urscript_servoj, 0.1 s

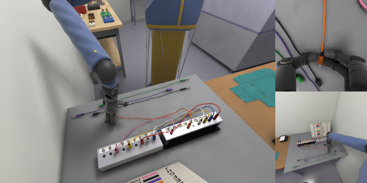R joints 86 36 -114 89 -70 -9 141, 794 -293 2, 1 -14 -99, 100 5 1, 12, tips 0 -19 158, 15 17 158, -15 16 160. Torso joints 794. Base. Camera 1154 -40 652, -66 -17 -73, -19 98 -5
servoj([1.5005, 0.6257, -1.9855, 1.5509, -1.2191, -0.1503, 2.4537])
rq_move(234)
set_thumb([0.000, -0.019, 0.158])
set_index([0.015, 0.017, 0.158])
set_middle([-0.015, 0.016, 0.160])
set_torso([0.794])
set_base([0.000, 0.000, 0.0000])

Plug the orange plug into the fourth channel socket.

servoj([1.4990, 0.6226, -1.9878, 1.5484, -1.2212, -0.1507, 2.4528])
rq_move(241)
set_thumb([0.000, -0.018, 0.158])
set_index([0.015, 0.014, 0.160])
set_middle([-0.015, 0.014, 0.160])
set_base([0.000, 0.000, 0.0001])
